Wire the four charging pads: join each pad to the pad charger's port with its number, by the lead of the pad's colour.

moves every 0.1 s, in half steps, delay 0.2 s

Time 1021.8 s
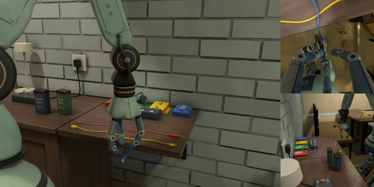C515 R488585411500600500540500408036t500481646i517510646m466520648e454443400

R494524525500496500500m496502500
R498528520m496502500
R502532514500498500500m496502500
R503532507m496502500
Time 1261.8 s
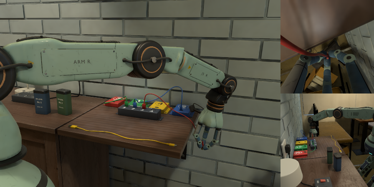C515 R561610461482598506596516522006t500490648i511506648m491505648e500523416

Rt500507495i490493493m509495493
hold
Rm508496495
Ri492494495m507496496
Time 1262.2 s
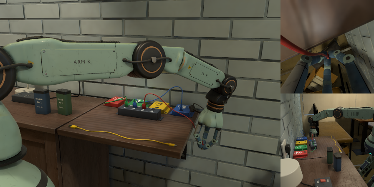C515 R561610461482598506596516522003t500491647i509506647m493504647e500523416

Ri492493495
hold
hold
hold
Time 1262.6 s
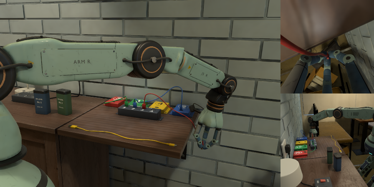C515 R561610461482598506596516522003t500491647i509506647m493504646e500523416

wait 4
R504490498
R508476496
R511462495
R512454497
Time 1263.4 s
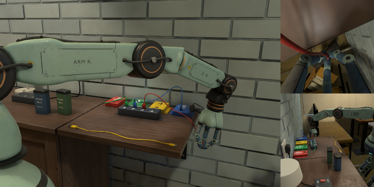C515 R562608460482598506596516522003t500491647i509506647m493504646e501523415

R511452498i492492494
R507450500
R504450501
R500450500501496498500
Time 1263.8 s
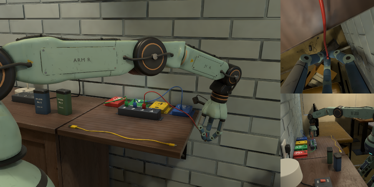C515 R564599460482598506596516522003t500491647i509506647m493504646e501520414

R497448500501492496500
R492446501501492496500m506497497
R490448503501490496500
R489450505499490494500
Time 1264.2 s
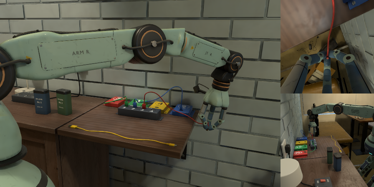C515 R564587460484599506596514526003t500491647i510505647m493504646e499508415

R486450505499488494500i491495495m508495495
R484450505501488496500
R484450505501490496500
R484450508501490496500
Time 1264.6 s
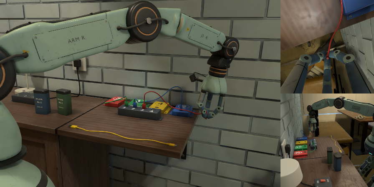C515 R562576461488599505594510533003t500491647i509506647m493504646e495495416

R485452511501484496500
R485452511500478497500
R483452510500474497500
R482454512500472497500
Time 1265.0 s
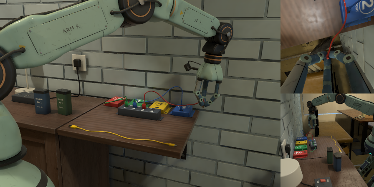C515 R558565463491599504590506543003t500491647i509506647m493504646e490486416

R477454515501472498500
R475456517501472498500
R474456518501472498500
R472456522501472498500
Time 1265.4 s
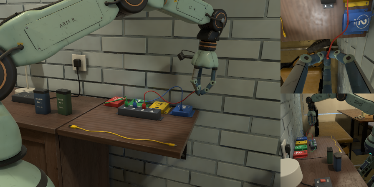C515 R554555466492600503579504561003t500491646i509506647m493504646e486480417

R471458523500474497500
R471458523501474496500
R469462522502472497500
R468464521501472498500
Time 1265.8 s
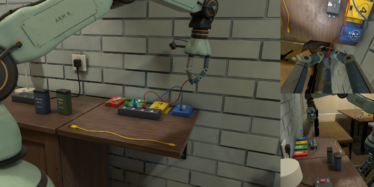C515 R548545470494600502564502577003t500491646i509506647m493504646e481474418

R470468520500474497500
R470472520501472498500
R472474522501470498500
R474476523501470498500
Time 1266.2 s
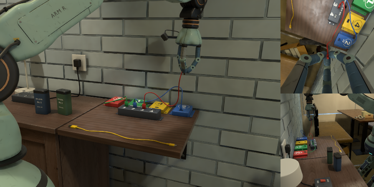C515 R541538475496600502547500588003t500491646i509507647m493504646e476470419

R475480521501470498500
R476480520500468500500
R473478520498468499500
R473480520500468497500
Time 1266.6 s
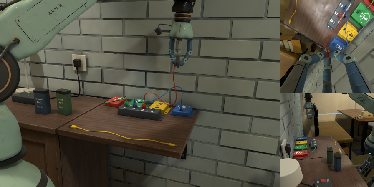C515 R535532480497600502524499597003t500491646i509507647m493504646e472468421

R473480520501466498500
R473482520500466500500
R474484518500468500500
R473486520501468498500
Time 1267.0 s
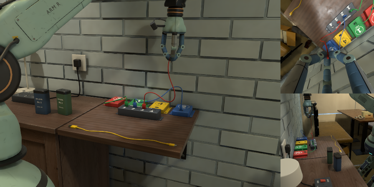C515 R529528484498600501499499600002t500491646i509507647m493504646e469467423

R472486522501468498500
R472486522500468500500
R472488522500466500500
R475490521501468498500
